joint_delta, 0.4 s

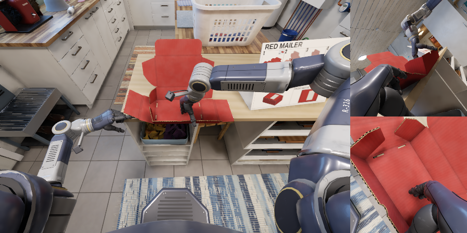R joints 25 102 -106 96 88 -64 50, 450 -60 939, -34 -16 -93, 86 35 -37, 96, tips 15 -12 123, 21 104 125, 4 106 125, -12 107 121, -28 104 102. L joints 87 37 -78 79 122 -82 -91, 434 225 907, 26 -71 -66, -23 61 -75, 71, tips 15 12 123, 15 -103 124, 6 -44 75, -10 -40 66, -22 -39 60. Torso joints 571. Base. Head 0 54. Camera 105 1 1426, 58 0 -81, 0 -100 0

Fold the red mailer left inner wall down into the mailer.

R496491495489514491487500t500500500i500501500m500501502r500500500l500500500 L470510516507516495514501t500499500i499496499m500500500r500500500l500500500 B500500500
